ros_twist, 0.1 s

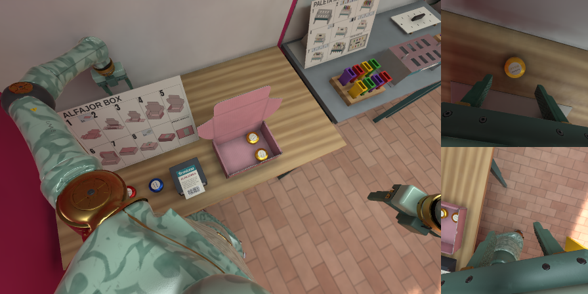R 462 -258 1141, 21 0 -98, 0 -100 0, 66. L 326 700 925, 0 0 -100, 89 -45 0, 76. Base. Camera 163 53 1636, 30 20 -93, 62 -78 3

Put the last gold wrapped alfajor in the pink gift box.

right_twist: {linear: {x: 0.000, y: 0.000, z: 0.000}, angular: {x: 0.00, y: 0.00, z: 0.00}}
right_gripper: {position: 0.066}
left_twist: {linear: {x: 0.006, y: -0.009, z: -0.117}, angular: {x: 0.00, y: 0.00, z: 0.00}}
left_gripper: {position: 0.076}
cmd_vel: {linear: {x: 0.000, y: 0.000}, angular: {z: 0.00}}
